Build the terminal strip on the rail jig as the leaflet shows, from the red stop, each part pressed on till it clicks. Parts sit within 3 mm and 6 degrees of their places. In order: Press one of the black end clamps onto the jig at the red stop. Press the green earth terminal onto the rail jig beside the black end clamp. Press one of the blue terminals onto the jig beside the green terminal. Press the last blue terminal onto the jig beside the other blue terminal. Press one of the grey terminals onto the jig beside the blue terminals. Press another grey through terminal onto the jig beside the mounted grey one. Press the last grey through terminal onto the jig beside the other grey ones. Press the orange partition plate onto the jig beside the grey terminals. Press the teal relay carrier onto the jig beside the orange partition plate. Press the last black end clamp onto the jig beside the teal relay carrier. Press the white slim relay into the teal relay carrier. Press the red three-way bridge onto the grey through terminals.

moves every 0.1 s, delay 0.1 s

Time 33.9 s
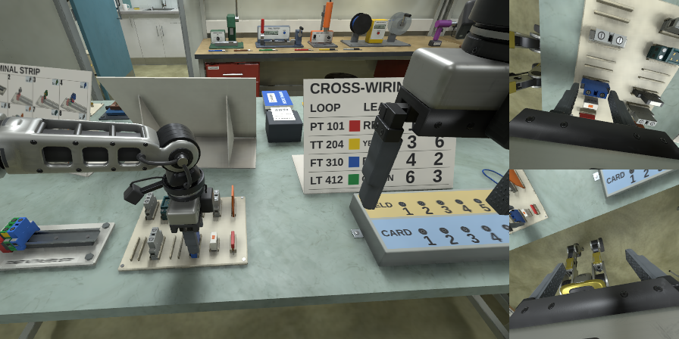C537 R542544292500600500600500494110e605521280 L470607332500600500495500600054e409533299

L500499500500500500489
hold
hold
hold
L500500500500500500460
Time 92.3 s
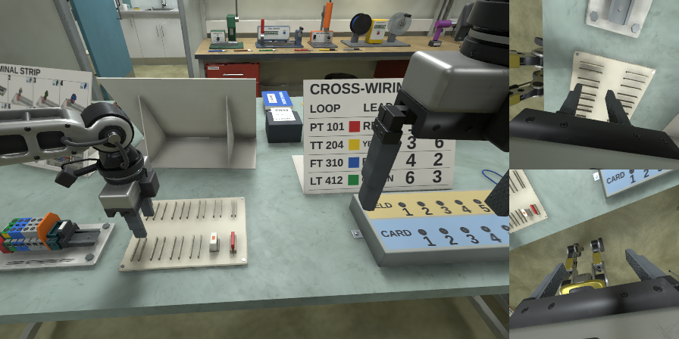C537 R542544291500600500600500494110e605522280 L448600333499600501495499600044e394530288

L550505499e533500524
L547504499500500499500
L542505499
L532507499
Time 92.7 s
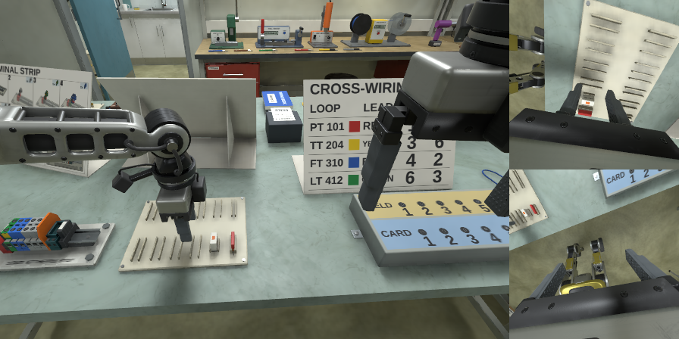C537 R542544291500600500600500494110e605522280 L469602333500600500495500600044e408531298

L519510499
L509509500
L503504500
hold
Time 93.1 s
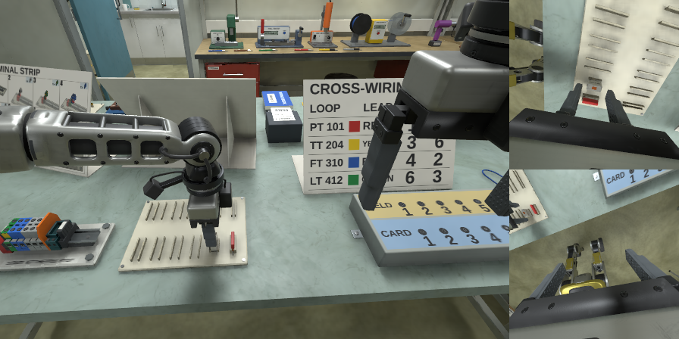C537 R542544292500600500600500494110e605522280 L479605332500600500495500600044e416533302

hold
hold
L500507500
L500514500
L500516500
